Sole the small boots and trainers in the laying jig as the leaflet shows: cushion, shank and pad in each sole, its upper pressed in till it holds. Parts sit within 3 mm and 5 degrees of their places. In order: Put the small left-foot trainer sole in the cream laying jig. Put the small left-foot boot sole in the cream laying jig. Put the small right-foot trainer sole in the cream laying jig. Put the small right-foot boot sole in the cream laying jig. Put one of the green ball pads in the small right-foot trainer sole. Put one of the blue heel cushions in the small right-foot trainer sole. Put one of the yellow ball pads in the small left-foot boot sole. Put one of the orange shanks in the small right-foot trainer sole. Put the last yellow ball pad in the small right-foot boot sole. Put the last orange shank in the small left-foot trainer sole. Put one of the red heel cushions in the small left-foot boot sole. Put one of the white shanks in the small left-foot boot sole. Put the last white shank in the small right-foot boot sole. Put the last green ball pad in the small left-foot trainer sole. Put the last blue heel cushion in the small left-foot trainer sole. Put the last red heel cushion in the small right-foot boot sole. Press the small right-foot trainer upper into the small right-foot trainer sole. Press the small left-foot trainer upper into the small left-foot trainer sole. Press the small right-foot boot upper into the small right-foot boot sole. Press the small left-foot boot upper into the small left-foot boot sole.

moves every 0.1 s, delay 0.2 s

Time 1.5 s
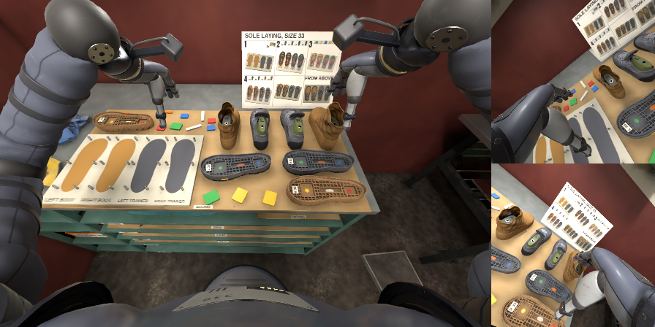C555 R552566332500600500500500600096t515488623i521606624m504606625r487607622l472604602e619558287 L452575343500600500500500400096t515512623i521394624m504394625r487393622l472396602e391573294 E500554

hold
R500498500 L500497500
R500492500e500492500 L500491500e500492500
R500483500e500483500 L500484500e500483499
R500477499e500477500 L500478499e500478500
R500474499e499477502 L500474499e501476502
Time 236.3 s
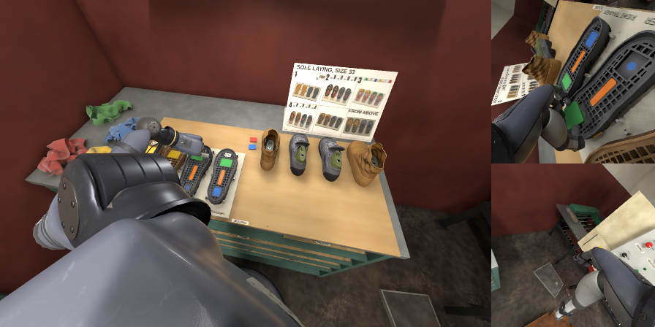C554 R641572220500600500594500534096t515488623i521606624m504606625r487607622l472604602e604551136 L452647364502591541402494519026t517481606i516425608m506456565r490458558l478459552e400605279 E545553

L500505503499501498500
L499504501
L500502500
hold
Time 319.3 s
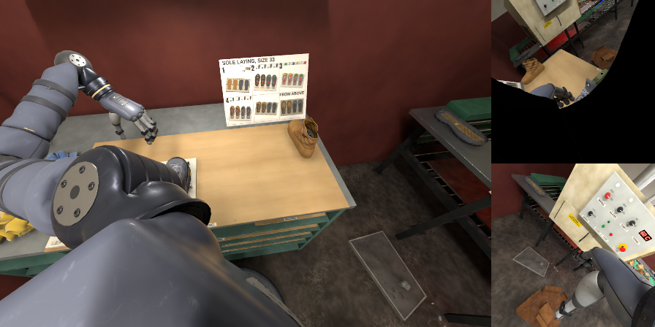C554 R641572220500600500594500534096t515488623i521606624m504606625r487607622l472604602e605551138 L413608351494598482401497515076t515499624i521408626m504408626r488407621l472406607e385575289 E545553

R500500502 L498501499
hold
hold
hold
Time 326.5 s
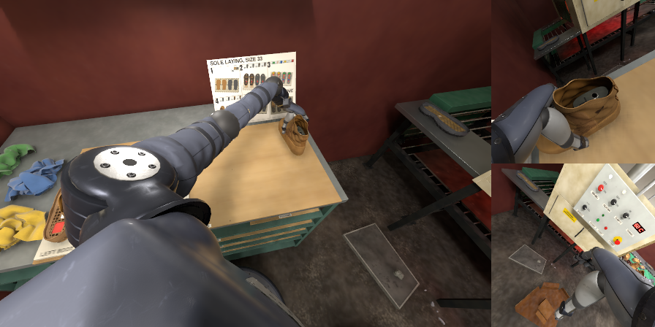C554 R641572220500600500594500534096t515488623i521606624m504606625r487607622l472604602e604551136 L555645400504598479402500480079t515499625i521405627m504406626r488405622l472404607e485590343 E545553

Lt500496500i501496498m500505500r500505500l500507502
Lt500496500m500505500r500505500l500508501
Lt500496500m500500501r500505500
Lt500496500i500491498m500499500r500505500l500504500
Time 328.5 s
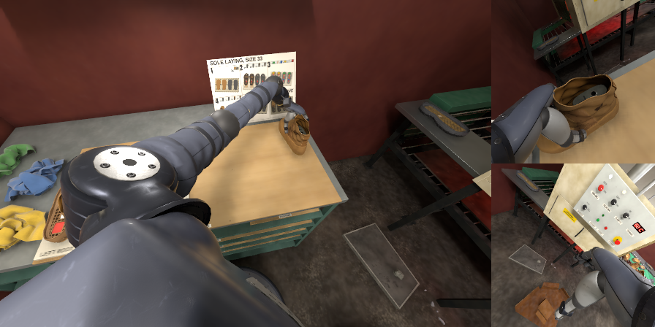C554 R641572220500600500594500534096t515488623i521606624m504606625r487607622l472604602e604551136 L555643399504598479402500480063t516488625i521410628m504409625r487411622l472409609e485590343 E545553

L500485500
hold
hold
hold
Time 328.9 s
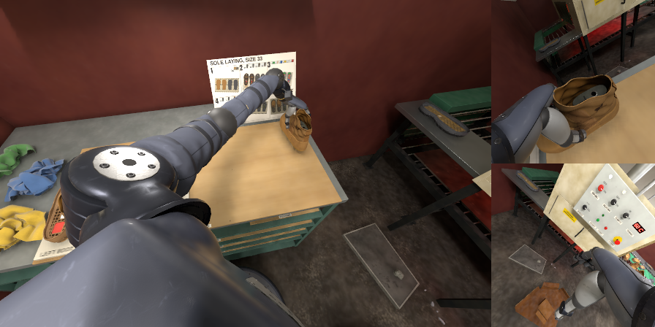C554 R641572220500600500594500534096t515488623i521606624m504606625r487607622l472604602e604551136 L555637400504598479402500480063t516488625i521410628m504409625r488411622l472409609e483589344 E545553

L492494495
L482488490
L472483485e456513499
L465479480e449511498
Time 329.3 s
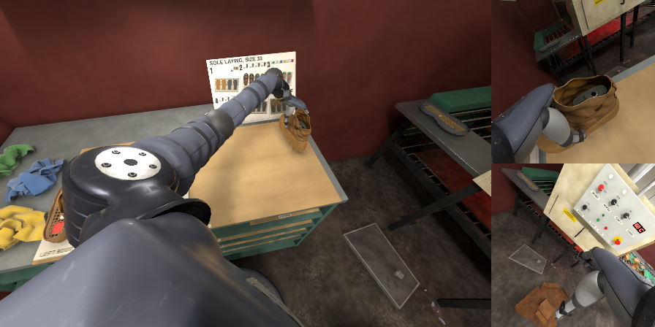C554 R641572220500600500594500534096t515488623i521606624m504606625r487607622l472604602e604551136 L553636398504598479402500480063t516488625i521410628m504409625r488411622l472409609e480590344 E545553

L460478478e447507496
L459477478
L461478479
L465480480
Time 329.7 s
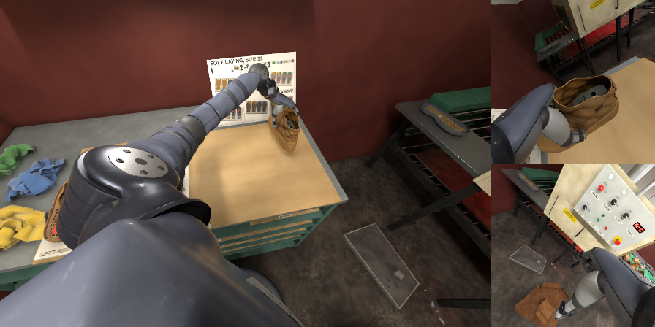C554 R641572220500600500594500534096t515488623i521606624m504606625r487607622l472604602e604551136 L535627389504598480402500480063t515488625i521410628m504409625r488411622l472409609e454595342 E545553

L473484485
L481489491
L490494496
hold
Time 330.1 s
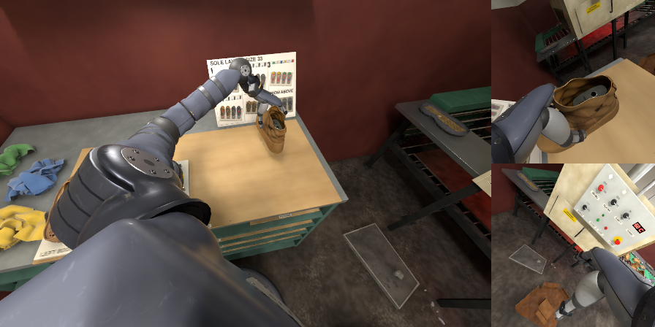C554 R641572220500600500594500534096t515488623i521606624m504606625r487607622l472604602e605551136 L523621382504598480402500480063t515488625i521410628m504410625r488411622l472409609e439593340 E545553

hold
hold
L500497499
R499495499e500495500 L500493499e499494500
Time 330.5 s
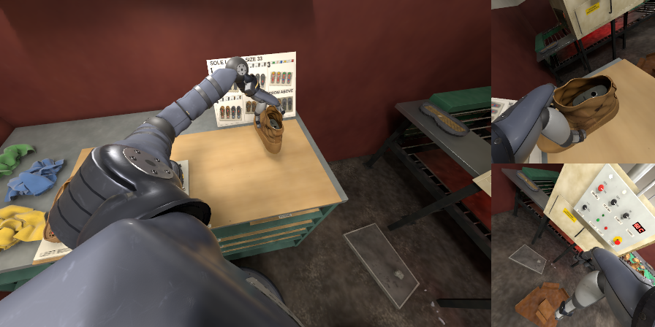C554 R641572220500600500594500534096t515488623i521606624m504606625r487607622l472604602e604551136 L522620382504598479402500480063t515488625i521410628m504410625r488411622l472409609e438593339 E545553

R500488499e500487500 L500486500e499487500
R500481499e500482500 L499478500e500481500
R499476499e502481502 L499473500e500478501
R499476499e502481502 L500474499t499467493i500508501m501518498e500478501
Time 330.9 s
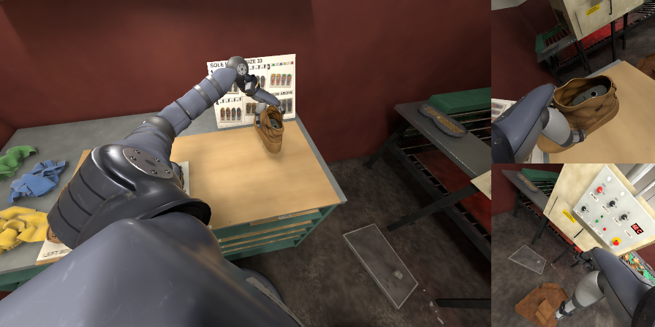C554 R641572220500600500594500534096t515488623i521606624m504606625r487607622l472604602e604552136 L522620382504598479402500480063t515488625i521410628m504409625r488411622l472409609e438594339 E545553

R500479499e501480501 L500477499e500480500
R500480499e500480500 L500479499e500480500
R500481499e500480500 L500479500e500480500
R500481499e500480500 L500479500e500480500
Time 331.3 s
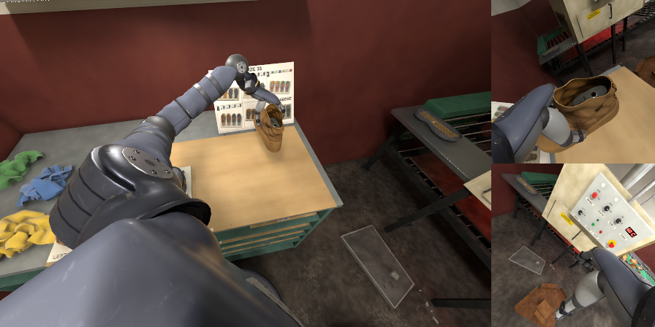C554 R641571220500600500594500534096t515488623i521606624m504606625r487607622l472604602e605552137 L522619382504598479402500480063t515488625i521410628m504409626r488411622l472409609e438594340 E545553

R500484499e498479498 L500482499e499481499
R500492499e498484497 L500490499e499487499
R499498499 Le499496499
hold
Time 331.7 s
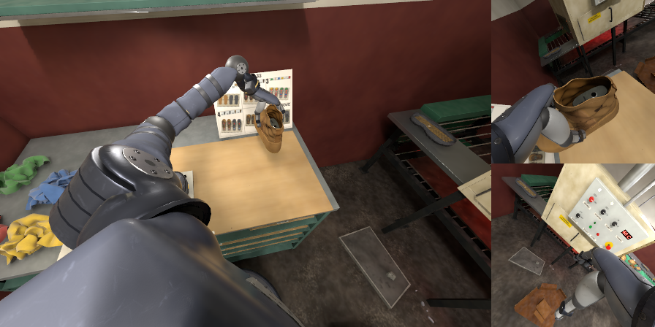C554 R641572220500600500594500534096t515488623i521606624m504606625r487607622l472604602e605552136 L522620382504598479402500480063t515488625i521410628m504409626r488411622l472409609e438594340 E545553

L500497500
hold
hold
B500500505
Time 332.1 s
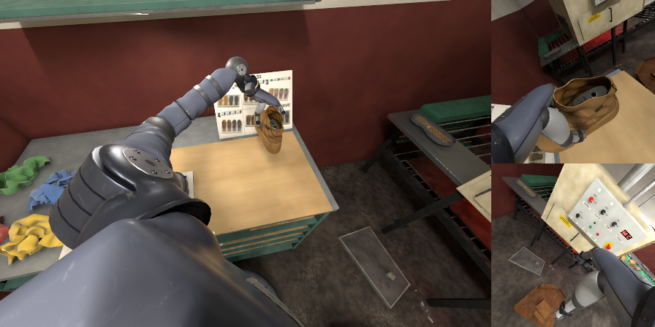C554 R641572220500600500594500534096t515488623i521606624m504606625r487607622l472604602e604551136 L522620382504598479402500480063t515488625i521410628m504409626r488411622l472409609e438593339 E545553

B500500517
B500500533
R499499502 L498499501 B500500548
L497499502 B500500558
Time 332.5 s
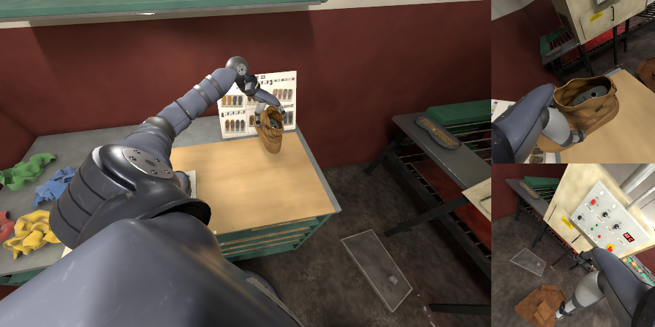C554 R641572221500600500594500534096t515488623i521606624m504606625r487607622l472604602e603551135 L522620382504598479402500480063t515488625i521410628m504409626r488411622l472409609e440593341 E545553

L497498501 B500500565
R499500500 B500500568
B500500569
B500500565
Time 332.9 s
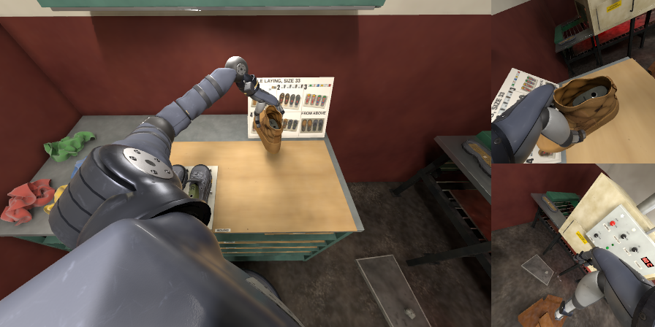C554 R641572221500600500594500534096t515488623i521606624m504606625r487607622l472604602e602551133 L522620382504598479402500480063t514488625i521410628m504409626r488411622l472409609e441593341 E545553

L500498499 B500500557
B500500545
R500499498 Lt501467492r500505500 B500500532
L501497498 B500500517
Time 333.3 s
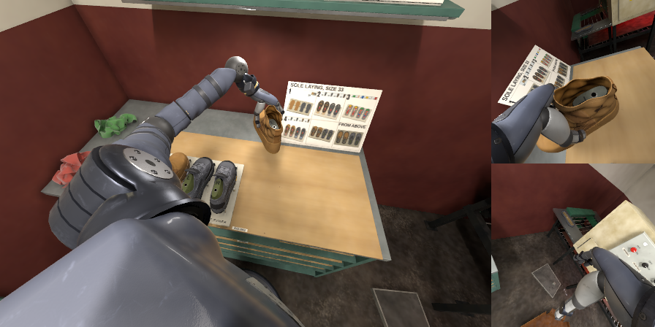C554 R641572221500600500594500534096t515488623i521606624m504606625r487607622l472604602e604551135 L522620382504598479402500480063t514488625i521410628m504409626r488411622l472409609e440593340 E545553

R501500496 L502497498
L503497498
hold
hold
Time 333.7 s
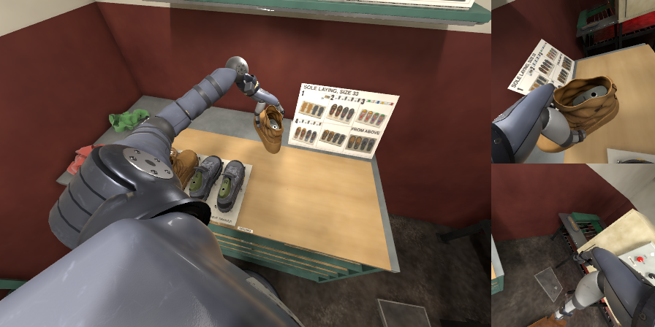C554 R641572221500600500594500534096t515488623i521606624m504606625r487607622l472604602e605551136 L522620382504598479402500480063t515488625i521410628m504409626r488411622l472409609e438593339 E545553

hold
hold
hold
R500500498
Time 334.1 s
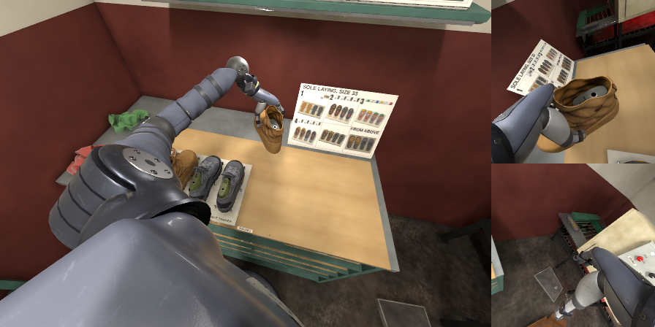C554 R641572221500600500594500534096t515488623i521606624m504606625r487607622l472604602e604551136 L522620382504598479402500480063t515487625i521410628m504409626r488411622l472409609e438593339 E545553

hold
hold
L489497498500501500500
L477495497500503500500t502468492
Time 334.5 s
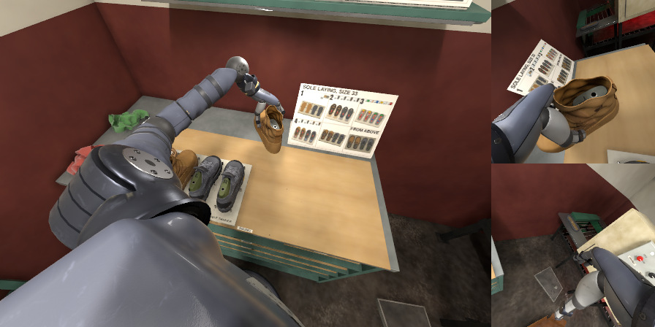C554 R641572220500600500594500534096t515488623i521606624m504606625r487607622l472604602e604551136 L522620382504598479402500480063t515487625i521410628m504409626r488411622l472409609e438593340 E545553

L463493495500504500500
L454492492500505500500
L450492491500505500500
L449492490500506500500
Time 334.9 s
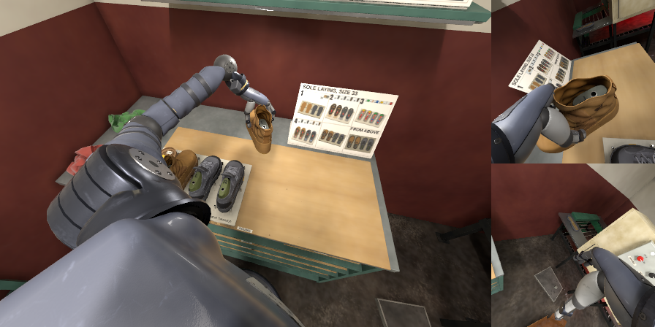C554 R641572220500600500594500534096t515488623i521606624m504606625r487607622l472604602e604551136 L510619380503598479401500485063t516487624i521409628m504409626r488411622l472409609e430590337 E545553

L449492489500506500500
L448492490500506500500e471491479
L446493491499507500500
L445494492499507501500
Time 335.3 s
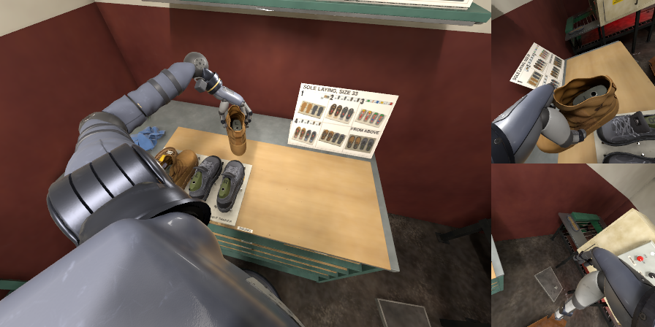C554 R641572220500600500594500534096t515488623i521606624m504606625r487607622l472604602e604551136 L488616376502598480400500493063t516487624i521409628m504409626r488411622l472409609e413582330 E545553

L446495493499506501500
L447495493499506501500
L446497492499506501500
L445499492500506501500e485494484
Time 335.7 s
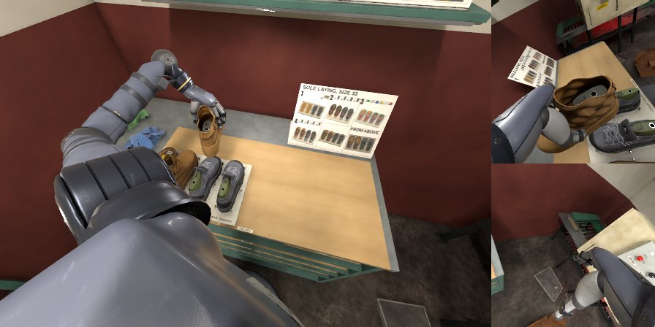C554 R641572220500600500594500534096t515488623i521606624m504606625r487607622l472604602e604551136 L461614373500598479400501504063t516487624i521409628m504409626r488411622l472409609e405587319 E545553

L445500491500506501500e480483484
L446499491499506501500e481479486
L446499492499506501500e487485489
L446499492499507501500t500469493r500505500e489484490
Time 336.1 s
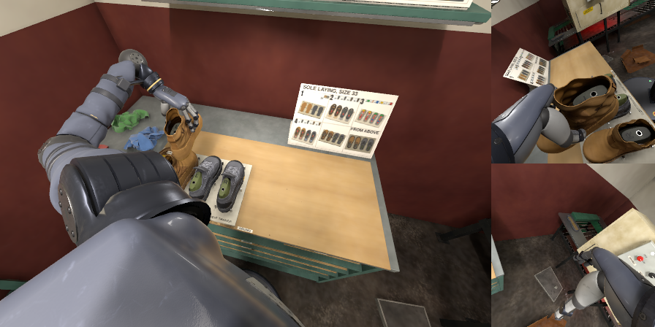C554 R641572220500600500594500534096t515488623i521606624m504606625r487607622l472604602e605551136 L437614369498598479401500513063t516487624i521409628m504409626r488411622l472409609e397582311 E545553

L445500491499507500500e491486492
L445501491500506500500e494491495
L448507491500505501500e496493496
L454516491499505501500e497491499
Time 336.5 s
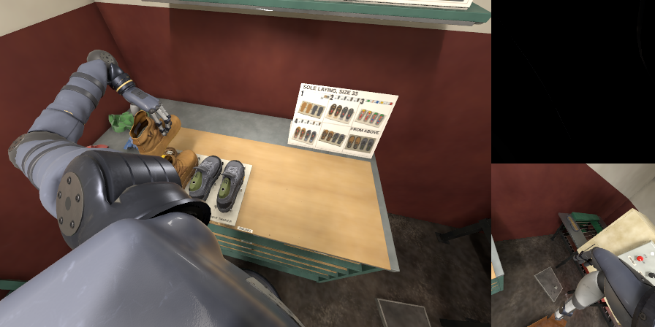C554 R641572220500600500594500534096t515488623i521606624m504606625r487607622l472604602e604551136 L416614366496598480402501522062t516487624i521409628m504409626r487412622l472409609e394577309 E545553

L469530494499504501500e499495501
L483541497t500465491i500512499m500522497l500504500e502502503
L494545499
L499545500
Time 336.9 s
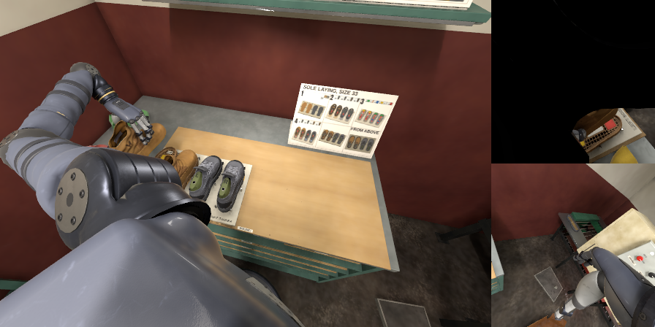C554 R641572220500600500594500534096t515488623i521606624m504606625r487607622l472604602e605551136 L400624364495598480404501528062t516487624i521410628m504409626r487412622l472410609e393575308 E545553

L501540499
L501532499
L501524499
L501517500
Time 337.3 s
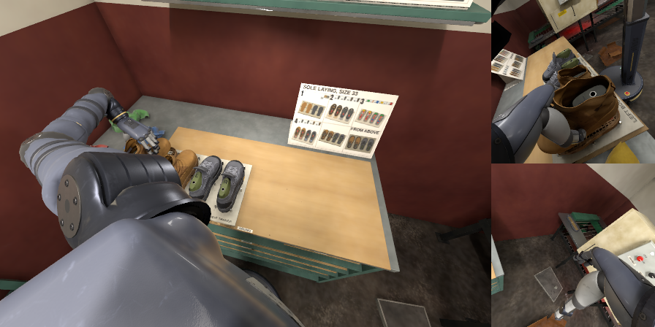C554 R641572220500600500594500534096t515488623i521606624m504606625r487607622l472604602e605551136 L399646364494598479404500528062t516487624i521410627m503410626r487413622l472413609e397581311 E545553

L501508500
hold
hold
hold
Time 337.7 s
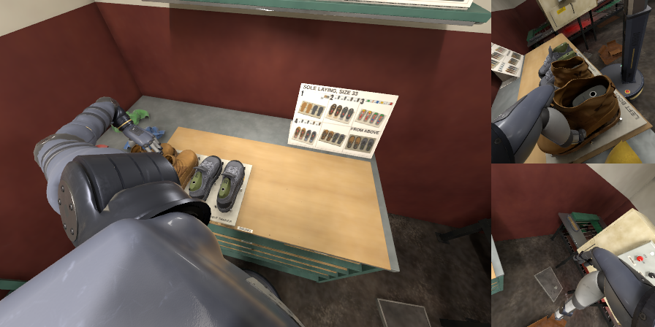C554 R641572220500600500594500534096t515488623i521606624m504606625r487607622l472604602e605551136 L399651364494598479404500528062t516487624i521410627m503410626r487413622l472413609e399583312 E545553

hold
hold
L501497499
hold
Lt499465491
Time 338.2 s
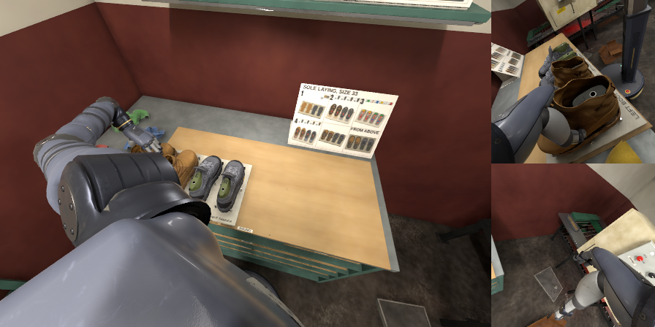C554 R641572220500600500594500534096t515488623i521606624m504606625r487607622l472604602e605551136 L399651364494598480404500528062t516487624i521410627m503410626r487413622l472413609e398583312 E545553

hold
hold
L501500501501502501500
L502501501502504501500
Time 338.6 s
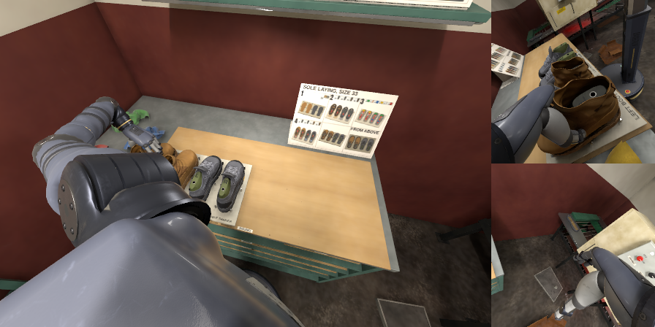C554 R641572220500600500594500534096t515488623i521606624m504606625r487607622l472604602e605551136 L399650364494598480404500528062t515487624i521410627m503410626r487412622l472413609e398583312 E545553

hold
hold
hold
L501501500500500501500
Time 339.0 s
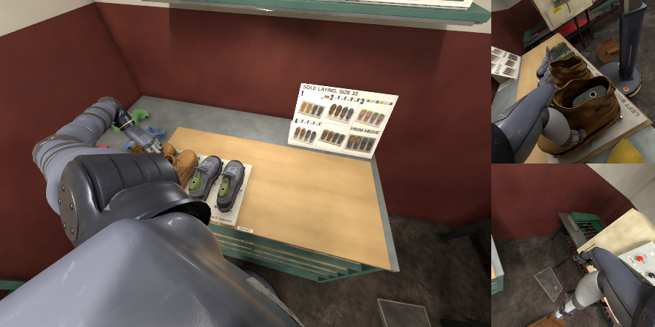C554 R641572220500600500594500534096t515488623i521606624m504606625r487607622l472604602e604551136 L399651364492598482405499531062t515487624i521410627m503410626r487412622l472413609e398583312 E545553

L501505500
L501505500
L500505500
L500505500
L500505499
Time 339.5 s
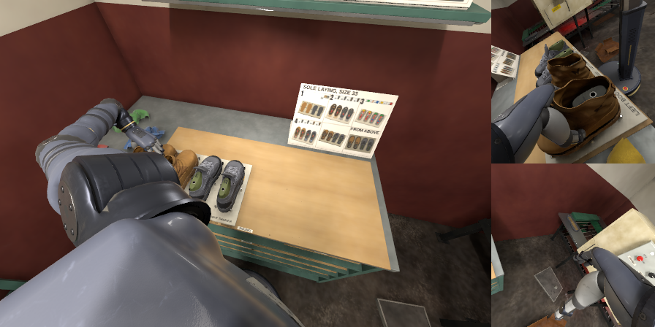C554 R641572220500600500594500534096t515488623i521606624m504606625r487607622l472604602e605551136 L399653364491598481405498531062t515487624i521410627m503410626r487412622l472413609e399584313 E545553

L501505499
L501506500
L500506500
hold
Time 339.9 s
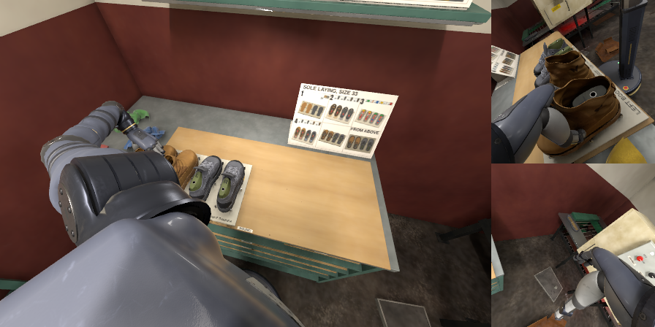C554 R641572221500600500594500534096t515488623i521606624m504606625r487607622l472604602e605551137 L399656365492598482405498531062t515487624i521410627m504410626r487413622l472413609e400585314 E545553

hold
L500501500e498498498
L500496499e495495496
L501492499e495494496
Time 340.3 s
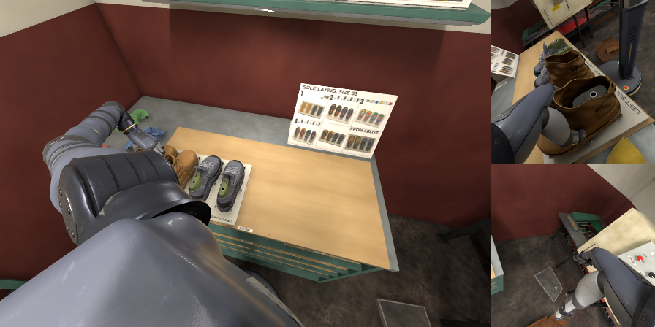C554 R641572221500600500594500534096t515488623i521606624m504606625r487607622l472604602e604551137 L399656365492598482405498531062t515488624i521411627m504410626r487413621l472413609e400585315 E545553

L501488500
L501489499
hold
hold
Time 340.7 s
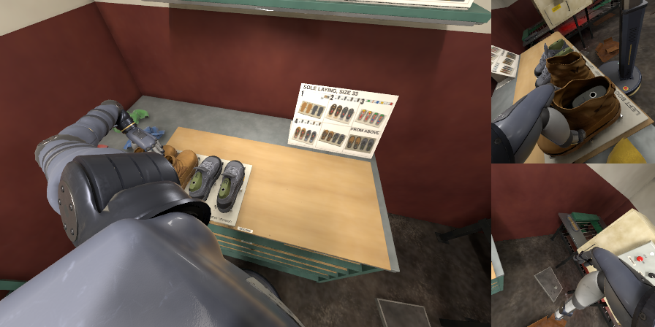C554 R641572220500600500594500534096t515488623i521606624m504606625r487607622l472604602e605551136 L400654364492598481405498531062t514487624i521411627m503410626r487413622l472413609e399583312 E545553

hold
hold
hold
hold
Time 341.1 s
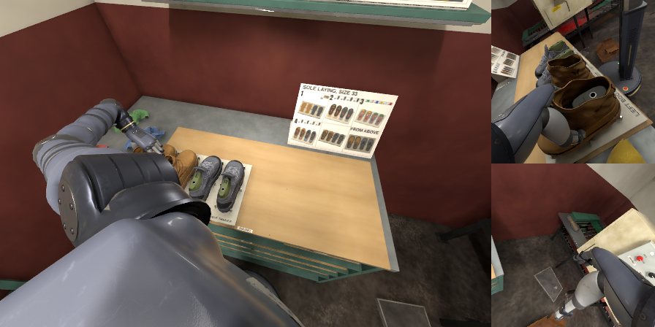C554 R641572220500600500594500534096t515488623i521606624m504606625r487607622l472604602e604551136 L399653364492598481405498531062t514487624i521411627m503410626r487413622l472413609e398583312 E545553

L501500500501498501500
L501503500502496501500
L500505500
L499507500t501473495i500509500m501515498
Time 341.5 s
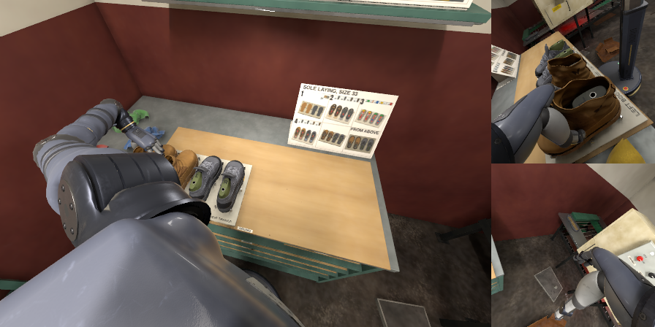C554 R641572220500600500594500534096t515488623i521606624m504606625r487607622l472604602e604551136 L400654364491598482404497529062t514487624i521411627m503410626r487413622l472413609e398584311 E545553

Lt500491499i500503500m500506499r500501500
L500501501500499500500t500501500i500499500m499499500r500499500l500499500
Lt500502500i500498500m499498500r500498500l500498500
Lt500502500i500496501m500497501r500496500l501499500
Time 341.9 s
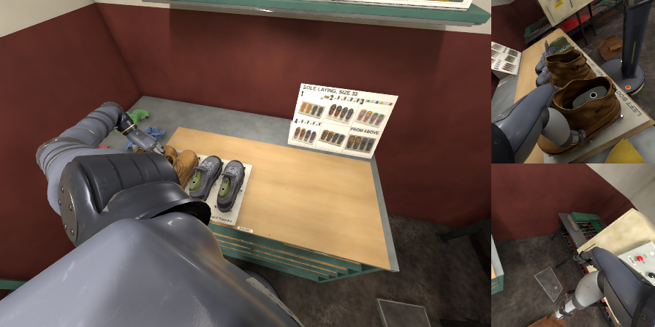C554 R641572221500600500594500534096t515488623i521606624m504606625r487607622l472604602e604551137 L399656364492598483404497528064t514489624i521410627m504410626r488412622l472413609e399585312 E545553

L500501500t500503499i500496500m500496500r500496500l500496500
Lt500512500i500493499m500494500r500494500l500493498
Lt501510500m500497499r500498500l500495499
L500498500t501506500m501501499l500497499
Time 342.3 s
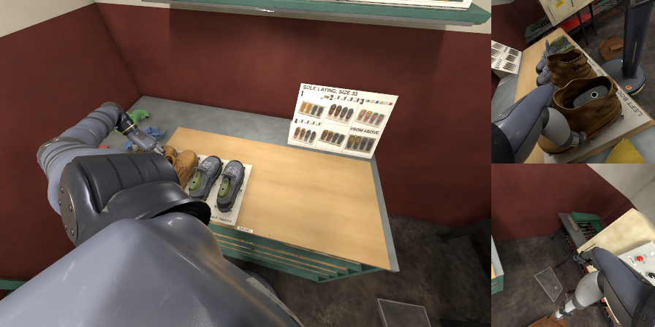C554 R641572220500600500594500534096t515488623i521606624m504606625r487607622l472604602e604551136 L399656364492598482404497527071t514491624i521405627m503406626r487409622l473411609e399584312 E545553

L501492501t501500500i500499498m501504499
L501485502t500499500i500502499
L501476504i500500499
L502469505i500504499
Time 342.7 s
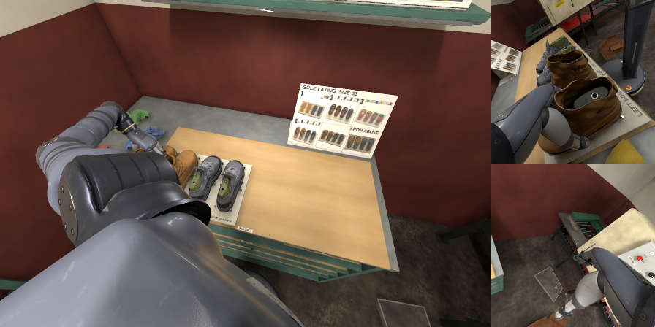C554 R641572221500600500594500534096t515488623i521606624m504606625r487607622l472604602e604551136 L400655365492598482404497527082t515501624i521402627m504405625r487406622l473405607e398584312 E545553

L504467505i500504500
L504468505
L503475505
L502483504e498492501
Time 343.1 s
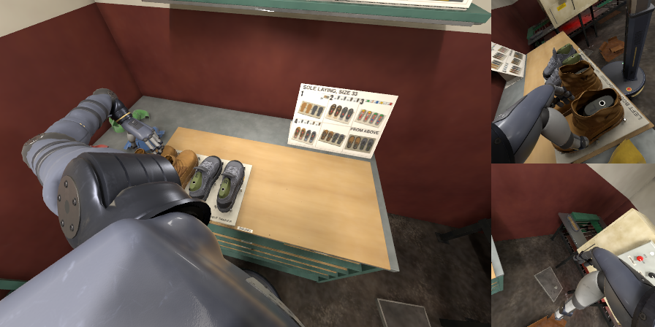C554 R641572221500600500594500534096t515488623i521606624m504606625r487607622l472604602e604551136 L401642367492598483404497527078t515500624i521407625m504407625r487406622l473405607e396580311 E545553

L501492502e499495501
L500498500e500499500
Le500500500
hold
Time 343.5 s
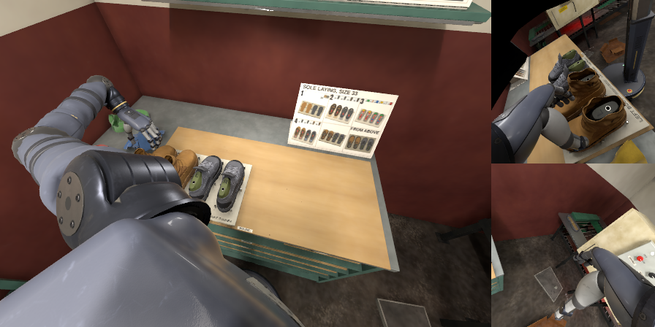C554 R641572221500600500594500534096t515488623i521606624m504606625r487607622l472604602e604551136 L401634368492598483404497527078t515500624i521407626m504407625r487406622l473405607e395576311 E545553

L500498500t500502500i500498500m500498500r500498500l500499499
L501492498
L503485496t500503500i500496500m500496500r500496500l500497499
L504476493t500505500i500494500m500495500r500494500l499494497
